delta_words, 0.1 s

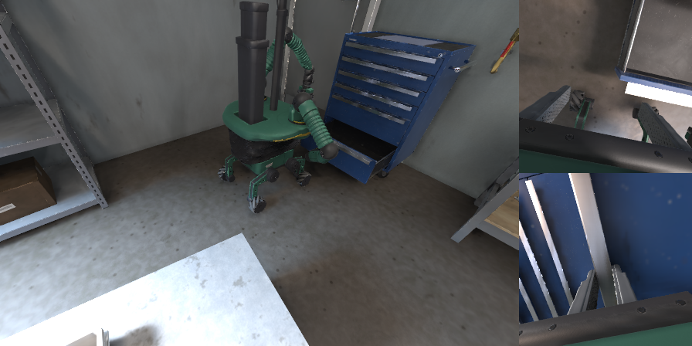R 584 829 1355, 79 0 62, 0 100 0, 24. L 372 666 1647, 0 100 0, 62 0 -78, 110. Base. Camera 1166, 3 64 77, 100 -4 0

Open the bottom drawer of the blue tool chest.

R left 7 up 1 ccw 1 close 24 L right 0 tipaway 0 B500500500
